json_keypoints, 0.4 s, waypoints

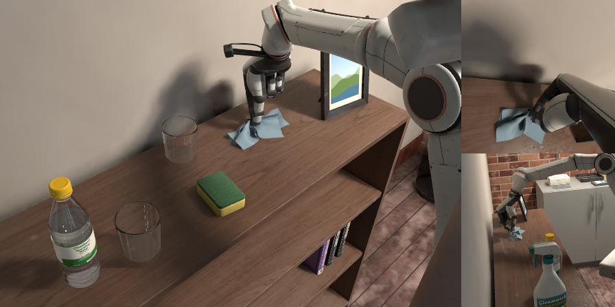R 641 318 983, -19 -4 -98, 96 20 -19, 0, tips 22 57 175, 24 78 177, 10 64 89, -15 61 80, -32 60 73. Camera -340 378 1631, 79 0 -62, 3 -100 3
{"arm": {"points": [663.7, 323.0, 1100.5, 631.4, 315.8, 984.7, 650.6, 319.8, 980.8], "thumb": [22.5, 57.2, 175.0], "index": [23.9, 77.8, 176.7], "middle": [9.6, 63.5, 89.3], "ring": [-14.7, 61.1, 79.6], "little": [-31.6, 59.5, 72.6]}}

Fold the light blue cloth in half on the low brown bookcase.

{"arm": {"points": [684.2, 328.4, 1092.1, 635.5, 317.2, 982.5, 653.8, 321.3, 975.8], "thumb": [23.3, 71.8, 169.8], "index": [25.3, 63.5, 171.3], "middle": [9.5, 64.1, 90.0], "ring": [-15.0, 61.5, 79.2], "little": [-30.9, 59.3, 73.1]}}
